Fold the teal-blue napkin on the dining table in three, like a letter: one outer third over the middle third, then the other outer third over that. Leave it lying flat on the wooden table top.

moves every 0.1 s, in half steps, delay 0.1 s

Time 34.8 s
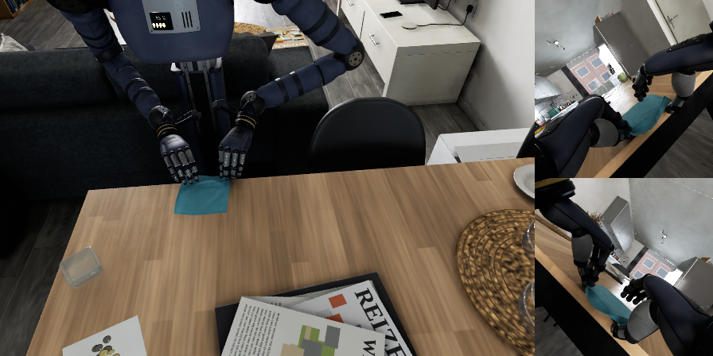C546 R444673418531574440535433434049t515515624i521579625m504579625r488580622l472581610e369628518 L466673421478585453524552582000t512457625i520449626m504451626r487453621l473451610e556622489

hold
hold
hold
hold
hold
R498502500t501503500i500499500m500499500r500494500l500494500
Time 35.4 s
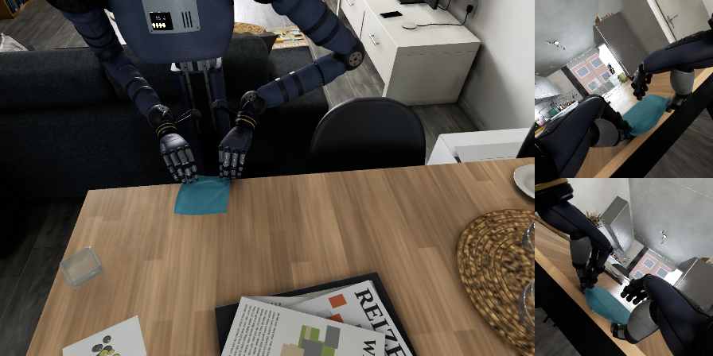C546 R444672418531574440534433434049t515515624i521579625m504579625r488580622l472581610e370628519 L466673421478585453524552582000t512457625i520449626m504451626r487453621l473451610e556622489

R498504502498500502500t501507500i500497500m500498500
Rt500505500i500495500m500495500l500497500
R500500502t500504500i500495500m500495500r500496500l500497500
R498500502t500503500i500495500m500495500
Ri500499500m500499500r500496500l500496500
